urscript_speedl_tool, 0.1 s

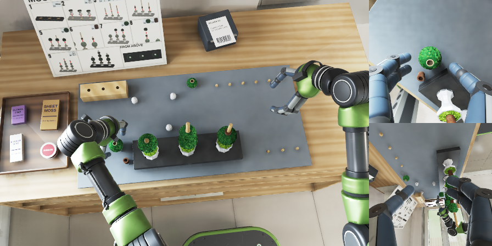R 253 840 371, -50 87 -1, 3 0 -100, 56, tips 0 -37 146, 12 36 147, -12 36 147. L -234 1016 289, 0 100 0, 62 0 78, 65, tips 0 42 145, 12 -41 147, -12 -41 146. Camera 1082, -1 94 33, 100 1 0

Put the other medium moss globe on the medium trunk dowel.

speedl(in_tool([0.000, 0.000, 0.000, 0.00, 0.00, 0.00]), a=5) # right
rq_move(141) # right
set_thumb([0.000, 0.000, 0.000]) # right
set_index([0.000, 0.000, 0.000]) # right
set_middle([0.000, 0.000, 0.000]) # right
speedl(in_tool([0.005, 0.001, 0.065, 0.00, 0.00, 0.00]), a=5) # left
rq_move(122) # left
set_thumb([0.000, 0.000, 0.000]) # left
set_index([0.000, 0.000, 0.000]) # left
set_middle([0.000, 0.000, 0.000]) # left
